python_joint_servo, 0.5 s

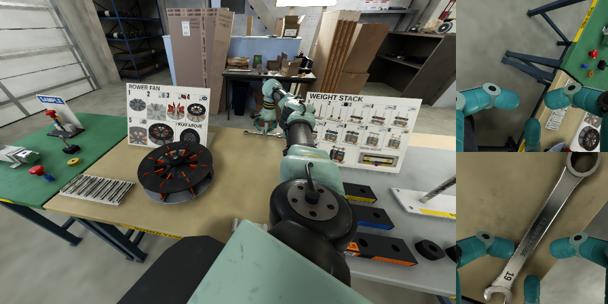R joints 81 76 -78 31 121 -109 54, 338 -781 14, 0 0 -100, 43 -90 0, 42, tips 0 -29 133, 25 14 133, -26 15 133. L joints 84 63 -46 115 124 -117 -91, 506 316 242, 54 -19 -82, 84 8 54, 30, tips 0 23 132, 20 -12 132, -20 -11 133. Torso joints 224. Base. Head -54 40. Camera 74 -70 489, 45 -61 -65, -81 -59 0
right.servo_j([1.407, 1.323, -1.357, 0.544, 2.119, -1.897, 0.949])
right.gripper.move(0.042)
right.move_thumb(0.000, -0.029, 0.133)
right.move_index(0.025, 0.014, 0.133)
right.move_middle(-0.026, 0.015, 0.133)
left.servo_j([1.461, 1.101, -0.810, 2.015, 2.173, -2.041, -1.584])
left.gripper.move(0.030)
left.move_thumb(0.000, 0.023, 0.132)
left.move_index(0.020, -0.012, 0.132)
left.move_middle(-0.020, -0.011, 0.133)
torso.move(0.224)
base.move(0.000, 0.000, 0.000)
head.move(-0.940, 0.704)

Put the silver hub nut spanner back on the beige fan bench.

right.servo_j([1.556, 1.348, -1.317, 0.610, 1.926, -1.877, 0.968])
right.gripper.move(0.055)
right.move_thumb(0.000, -0.034, 0.136)
right.move_index(0.033, 0.019, 0.140)
right.move_middle(-0.032, 0.019, 0.140)
left.move_thumb(0.000, 0.024, 0.132)
base.move(0.000, 0.000, -0.001)
